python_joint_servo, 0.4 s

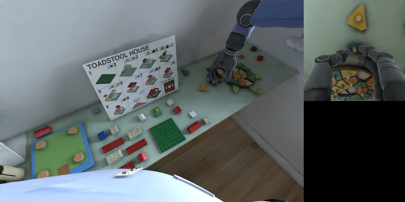R joints 108 37 -120 104 -69 10 108, 764 -232 34, -1 0 -100, 70 72 0, 19, tips 0 -21 176, 15 20 178, -15 19 178. Torso joints 608. Base. Camera 128 10 613, 56 13 -82, 22 -97 -1
arm.servo_j([1.890, 0.653, -2.095, 1.810, -1.202, 0.169, 1.893])
arm.gripper.move(0.019)
arm.move_thumb(0.000, -0.021, 0.176)
arm.move_index(0.015, 0.020, 0.178)
arm.move_middle(-0.015, 0.019, 0.178)
torso.move(0.608)
base.move(0.000, 0.000, 0.000)

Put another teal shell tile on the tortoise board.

arm.servo_j([1.892, 0.652, -2.100, 1.811, -1.196, 0.167, 1.894])
arm.gripper.move(0.011)
arm.move_thumb(0.000, -0.018, 0.176)
arm.move_index(0.015, 0.015, 0.178)
arm.move_middle(-0.015, 0.015, 0.178)
